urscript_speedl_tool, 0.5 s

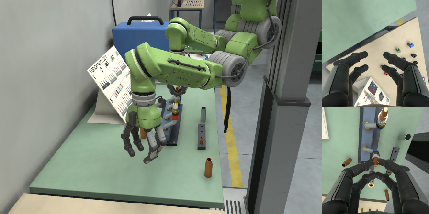R 56 465 1051, 0 100 0, 100 0 5, 5, tips 18 -10 146, 18 12 146, -18 5 145, -18 -5 145. L -59 451 616, -5 100 -6, 79 0 -61, 34, tips 18 25 147, 18 -25 146, -18 -25 146, -18 25 146. Base. Camera 652, -1 45 89, 100 3 0

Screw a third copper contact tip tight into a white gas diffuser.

speedl(in_tool([0.004, -0.016, -0.001, 0.00, 0.01, 0.90]), a=5) # right
rq_move(255) # right
set_thumb([0.000, 0.000, 0.000]) # right
set_index([0.000, 0.000, 0.000]) # right
set_middle([0.000, 0.000, 0.000]) # right
set_ring([0.000, 0.000, 0.000]) # right
speedl(in_tool([0.001, 0.000, 0.000, 0.00, 0.00, 0.00]), a=5) # left
rq_move(186) # left
set_thumb([0.000, 0.000, 0.000]) # left
set_index([0.000, 0.000, 0.000]) # left
set_middle([0.000, 0.000, 0.000]) # left
set_ring([0.000, 0.000, 0.000]) # left
set_base([0.000, 0.000, 0.000])
